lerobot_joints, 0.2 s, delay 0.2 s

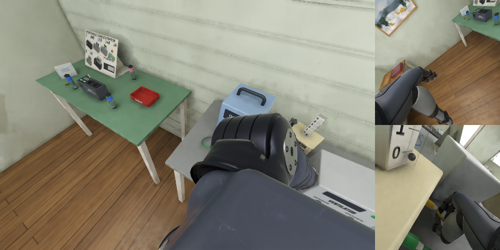R joints -37 28 65 58 11 -96 129, -166 -663 10, -12 -2 -99, -93 35 11, 0, tips 17 41 107, 19 51 108, 7 45 63, -10 43 56, -22 41 51. L joints 71 52 -36 134 70 -114 62, 430 218 468, 0 0 -100, -100 0 0, 96, tips 15 12 123, 21 -106 124, 4 -106 125, -13 -107 122, -28 -104 102. Torso joints 831. Base. Head -58 50. Camera 91 -65 738, 34 -55 -77, -85 -53 0
{"right_j1.pos": -36.7, "right_j2.pos": 27.9, "right_j3.pos": 65.0, "right_j4.pos": 57.7, "right_j5.pos": 10.6, "right_j6.pos": -96.0, "right_j7.pos": 128.8, "right_grip.pos": 0, "right_thumb_x.pos": 17.1, "right_thumb_y.pos": 41.3, "right_thumb_z.pos": 107.1, "right_index_x.pos": 19.2, "right_index_y.pos": 50.9, "right_index_z.pos": 108.2, "right_middle_x.pos": 6.6, "right_middle_y.pos": 45.1, "right_middle_z.pos": 62.6, "right_ring_x.pos": -9.7, "right_ring_y.pos": 42.7, "right_ring_z.pos": 56.0, "right_little_x.pos": -21.7, "right_little_y.pos": 41.4, "right_little_z.pos": 51.1, "left_j1.pos": 71.2, "left_j2.pos": 52.1, "left_j3.pos": -36.4, "left_j4.pos": 134.0, "left_j5.pos": 69.6, "left_j6.pos": -113.5, "left_j7.pos": 62.1, "left_grip.pos": 100, "left_thumb_x.pos": 15.1, "left_thumb_y.pos": 12.0, "left_thumb_z.pos": 123.1, "left_index_x.pos": 21.1, "left_index_y.pos": -105.7, "left_index_z.pos": 124.2, "left_middle_x.pos": 4.0, "left_middle_y.pos": -106.2, "left_middle_z.pos": 125.3, "left_ring_x.pos": -12.5, "left_ring_y.pos": -106.9, "left_ring_z.pos": 121.6, "left_little_x.pos": -28.1, "left_little_y.pos": -104.4, "left_little_z.pos": 102.2, "t1.pos": 830.8, "forward.pos": 0.0, "left.pos": 0.0, "turn_left.pos": 0.0, "pan.pos": -57.9, "tilt.pos": 49.9}

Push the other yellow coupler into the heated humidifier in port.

{"right_j1.pos": -37.4, "right_j2.pos": 25.8, "right_j3.pos": 64.9, "right_j4.pos": 61.9, "right_j5.pos": 10.4, "right_j6.pos": -97.6, "right_j7.pos": 129.3, "right_grip.pos": 0, "right_thumb_x.pos": 18.1, "right_thumb_y.pos": 48.3, "right_thumb_z.pos": 103.1, "right_index_x.pos": 20.2, "right_index_y.pos": 44.9, "right_index_z.pos": 104.2, "right_middle_x.pos": 6.5, "right_middle_y.pos": 45.1, "right_middle_z.pos": 62.4, "right_ring_x.pos": -9.9, "right_ring_y.pos": 42.5, "right_ring_z.pos": 56.1, "right_little_x.pos": -21.0, "right_little_y.pos": 40.7, "right_little_z.pos": 51.4, "left_j1.pos": 71.3, "left_j2.pos": 52.1, "left_j3.pos": -36.5, "left_j4.pos": 134.0, "left_j5.pos": 69.6, "left_j6.pos": -113.5, "left_j7.pos": 62.1, "left_grip.pos": 100, "left_thumb_x.pos": 15.1, "left_thumb_y.pos": 12.0, "left_thumb_z.pos": 123.1, "left_index_x.pos": 21.1, "left_index_y.pos": -105.7, "left_index_z.pos": 124.2, "left_middle_x.pos": 4.0, "left_middle_y.pos": -106.2, "left_middle_z.pos": 125.3, "left_ring_x.pos": -12.5, "left_ring_y.pos": -106.9, "left_ring_z.pos": 121.5, "left_little_x.pos": -28.1, "left_little_y.pos": -104.4, "left_little_z.pos": 102.2, "t1.pos": 830.8, "forward.pos": 0.2, "left.pos": 0.0, "turn_left.pos": 0.0, "pan.pos": -57.8, "tilt.pos": 49.9}
